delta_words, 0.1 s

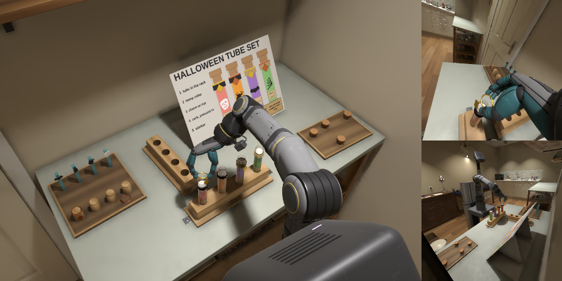R -22 774 581, -5 91 -40, -99 0 13, 26, tips 13 19 105, 20 57 106, 5 58 105. Base. Camera 960, 0 74 67, 100 0 0

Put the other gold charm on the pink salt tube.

R down 3 tipaway 1 cw 2 close 15t501506499i499497499m500497499 B500500500
